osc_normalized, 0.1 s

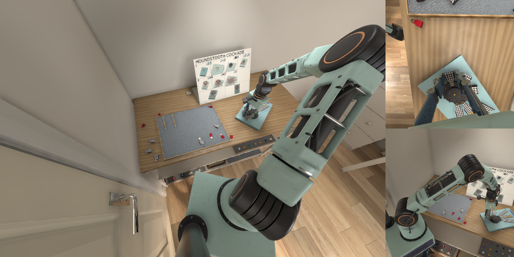R 557 -88 53, -1 0 -100, 69 72 -1, 33. Base. Camera -14 150 731, 50 11 -86, 22 -98 0

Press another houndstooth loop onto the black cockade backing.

[0.002, -0.002, 0.011, 0.000, 0.000, 0.000, 0.53, 0.000, 0.000, 0.000]
